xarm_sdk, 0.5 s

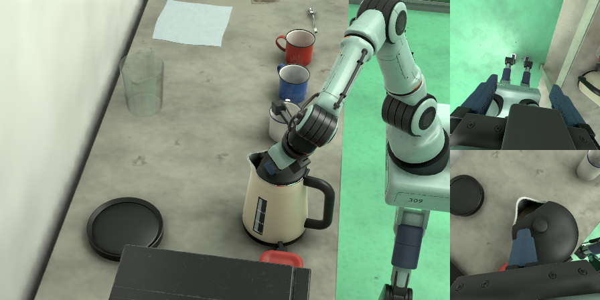R 208 -483 221, -30 -36 -88, -76 65 -1, 0. L 296 -29 369, 0 0 -100, 0 -100 0, 94. Camera 1352 -450 1407, -70 -9 -71, -14 99 2
right.set_servo_cartesian([208.0, -483.1, 221.0, -179.4, -28.0, -131.1])
right.set_gripper_position(0)
left.set_servo_cartesian([295.8, -29.3, 368.9, 179.9, 0.0, 0.0])
left.set_gripper_position(850)

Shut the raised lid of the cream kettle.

right.set_servo_cartesian([232.6, -422.5, 234.4, -179.6, -28.0, -131.0])
right.set_gripper_position(1)
left.set_servo_cartesian([295.8, -29.7, 369.0, 179.9, 0.0, 0.0])
